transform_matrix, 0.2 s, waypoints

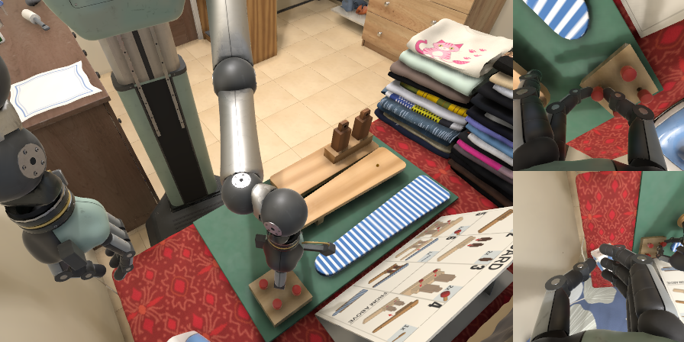R 585 -172 294, 0 1 -100, -16 99 1, 6, tips 0 -13 145, 23 11 146, 0 11 146, -23 11 146. L 621 107 62, -1 0 -100, 81 -59 0, 12, tips 0 15 144, 23 -86 141, 0 -15 146, -23 -93 137. Camera 868 -22 730, -61 22 -76, 41 91 -6
right matrix: -0.988 -0.156 -0.002 0.585 -0.156 0.988 0.006 -0.172 0.001 0.006 -1.000 0.294; gripper: 0.006; thumb: 0.000 -0.013 0.145; index: 0.023 0.011 0.146; middle: 0.000 0.011 0.146; ring: -0.023 0.011 0.146
left matrix: 0.586 0.810 -0.006 0.621 0.810 -0.586 0.000 0.107 -0.004 -0.005 -1.000 0.062; gripper: 0.012; thumb: 0.000 0.015 0.144; index: 0.023 -0.086 0.141; middle: 0.000 -0.015 0.146; ring: -0.023 -0.093 0.137

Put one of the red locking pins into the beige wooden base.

right matrix: -0.988 -0.156 -0.002 0.585 -0.156 0.988 0.004 -0.172 0.002 0.004 -1.000 0.294
left matrix: 0.586 0.810 -0.001 0.620 0.810 -0.586 -0.002 0.107 -0.002 0.000 -1.000 0.066; gripper: 0.000; thumb: 0.000 -0.006 0.135; index: 0.023 -0.079 0.145; middle: 0.000 0.016 0.130; ring: -0.023 -0.087 0.141
